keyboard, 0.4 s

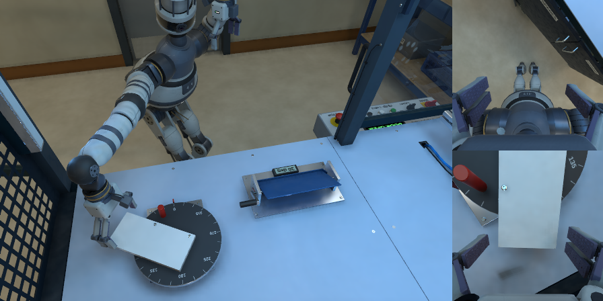R -296 774 401, 17 98 -11, -28 -6 -96, 120. L -6 543 1015, 0 100 0, -54 0 -84, 120. Camera 850, 0 75 66, 100 0 0

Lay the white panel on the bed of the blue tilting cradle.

R> d3 f16 s2 i1 e3 j1
